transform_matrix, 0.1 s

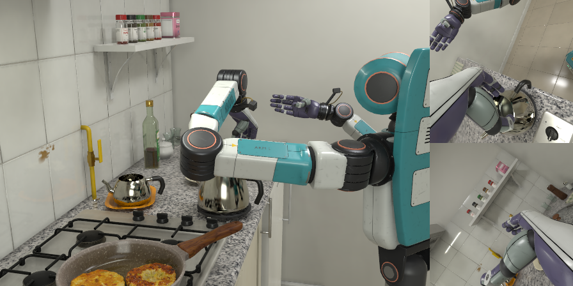R 612 -73 324, -5 98 17, 100 4 7, 93, tips 15 -10 122, 21 103 119, 4 105 123, -13 105 119, -28 101 98. L 445 228 230, 8 27 -96, -30 93 23, 50, tips 15 -15 122, 21 -80 123, 4 -80 123, -13 -80 120, -28 -84 106. Camera -703 993 616, 83 -49 -26, -51 -86 -1
right matrix: -0.067 0.996 -0.051 0.612 -0.178 0.038 0.983 -0.073 0.982 0.075 0.175 0.324; gripper: 0.093; thumb: 0.015 -0.010 0.122; index: 0.021 0.103 0.119; middle: 0.004 0.105 0.123; ring: -0.013 0.105 0.119; little: -0.028 0.101 0.098
left matrix: -0.952 -0.295 0.078 0.445 -0.266 0.927 0.265 0.228 -0.150 0.232 -0.961 0.230; gripper: 0.050; thumb: 0.015 -0.015 0.122; index: 0.021 -0.080 0.123; middle: 0.004 -0.080 0.123; ring: -0.013 -0.080 0.120; little: -0.028 -0.084 0.106

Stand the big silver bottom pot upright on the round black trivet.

right matrix: -0.067 0.996 -0.050 0.612 -0.177 0.038 0.984 -0.073 0.982 0.075 0.174 0.323
left matrix: -0.953 -0.294 0.072 0.411 -0.267 0.927 0.263 0.207 -0.144 0.231 -0.962 0.255; middle: 0.004 -0.081 0.123; little: -0.028 -0.082 0.107
